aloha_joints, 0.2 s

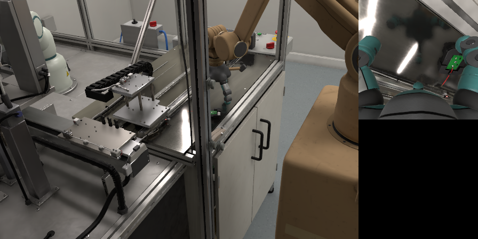R joints 29 66 149 -1 90 -120, 557 -296 51, 0 -1 -100, -2 100 -1, 118, tips 0 -69 119, 60 35 119, -60 35 119. Torso joints 263. Camera 21 736 702, 48 -69 -55, -85 -53 -8
[0.507, 1.149, 2.609, -0.013, 1.564, -2.102, 0.89, 0.000, -0.069, 0.119, 0.060, 0.035, 0.119, -0.060, 0.035, 0.119, 0.263]

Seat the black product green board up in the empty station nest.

[0.473, 1.128, 2.654, -0.013, 1.563, -2.190, 0.89, 0.000, -0.070, 0.119, 0.060, 0.035, 0.119, -0.060, 0.035, 0.119, 0.263]
